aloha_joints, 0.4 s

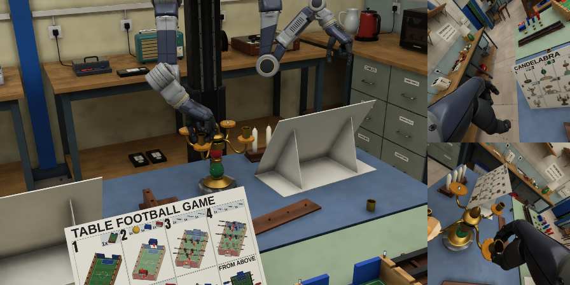R joints 23 30 -2 71 39 -102 -87, 493 -252 238, 1 1 -100, 28 96 1, 21, tips 15 29 124, 24 66 125, 6 64 125, -10 40 64, -21 39 58. L joints -11 12 68 134 8 -106 -27, 303 400 367, 0 0 -100, -88 -47 0, 43, tips 15 -7 124, 15 -87 126, 6 -44 74, -10 -40 66, -21 -39 60. Torso joints 836. Base. Camera 1809 -740 811, -85 34 -39, 38 92 -3
[-0.192, 0.206, 1.195, 2.340, 0.146, -1.850, -0.479, 0.45, 0.015, -0.007, 0.124, 0.015, -0.087, 0.126, 0.006, -0.044, 0.074, -0.010, -0.040, 0.066, -0.021, -0.039, 0.060, 0.406, 0.524, -0.041, 1.246, 0.689, -1.777, -1.520, 0.21, 0.015, 0.029, 0.124, 0.024, 0.066, 0.125, 0.006, 0.064, 0.125, -0.010, 0.040, 0.064, -0.021, 0.039, 0.058, 0.836, 0.000, 0.000, 0.000]

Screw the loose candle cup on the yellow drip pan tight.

[-0.190, 0.206, 1.196, 2.340, 0.148, -1.851, -0.481, 0.45, 0.015, -0.007, 0.124, 0.015, -0.087, 0.126, 0.006, -0.044, 0.074, -0.010, -0.040, 0.066, -0.021, -0.039, 0.060, 0.379, 0.411, 0.007, 1.404, 0.639, -1.648, -1.270, 0.05, 0.016, 0.045, 0.119, 0.023, 0.057, 0.122, 0.006, 0.057, 0.122, -0.010, 0.040, 0.059, -0.020, 0.040, 0.054, 0.836, 0.000, 0.000, 0.000]
